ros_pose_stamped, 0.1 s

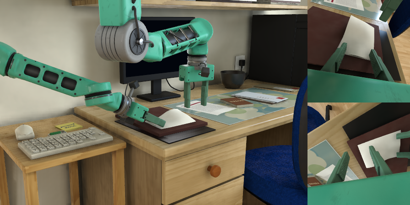R 272 -373 76, 1 1 -100, -58 81 0, 56. L 225 -244 29, 59 -64 -49, -73 -68 1, 65. Base. Camera -870 -393 360, 96 14 -23, 14 -99 0
right_pose: {position: {x: 0.2716, y: -0.3733, z: 0.0760}, orientation: {x: -0.305, y: 0.952, z: 0.002, w: 0.004}}
right_gripper: {position: 0.0564}
left_pose: {position: {x: 0.2253, y: -0.2440, z: 0.0287}, orientation: {x: 0.792, y: -0.343, z: 0.462, w: 0.203}}
left_gripper: {position: 0.0647}
base: {forward: 0.0000, left: 0.0000, turn_left: 0.000}

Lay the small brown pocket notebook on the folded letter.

right_pose: {position: {x: 0.2876, y: -0.4061, z: 0.0971}, orientation: {x: -0.265, y: 0.964, z: 0.001, w: 0.000}}
right_gripper: {position: 0.0672}
left_pose: {position: {x: 0.2249, y: -0.2424, z: 0.0222}, orientation: {x: 0.794, y: -0.345, z: 0.458, w: 0.199}}
left_gripper: {position: 0.0651}
base: {forward: 0.0001, left: 0.0000, turn_left: 0.000}
